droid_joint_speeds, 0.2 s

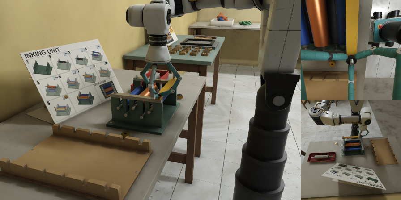R joints 85 27 -94 112 -98 86 120, 378 6 112, 0 0 -100, -83 55 0, 19, tips 0 -15 166, 15 8 166, -13 8 166. Torso joints 368. Camera 179 836 457, 24 -90 -37, -97 -26 0

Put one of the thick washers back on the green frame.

[0.00, 0.00, 0.00, 0.00, 0.00, 0.00, 0.00, 0.98, 0.000, 0.000, 0.000, 0.014, 0.008, 0.006, -0.008, 0.003, 0.005, 0.000]
